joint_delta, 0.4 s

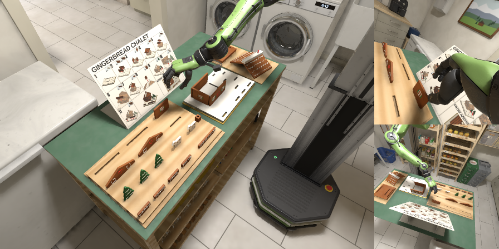R joints -24 67 87 -34 90, 429 -619 181, 28 -21 -94, 68 -65 35, 40, tips 15 19 124, 24 74 125, 7 74 125, -10 41 65. Torso joints 897. Base. Camera 960 -123 836, -48 -40 -78, -63 78 -1

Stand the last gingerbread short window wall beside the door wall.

R657376411387415501t500499500m500500500r500500499 B500500500
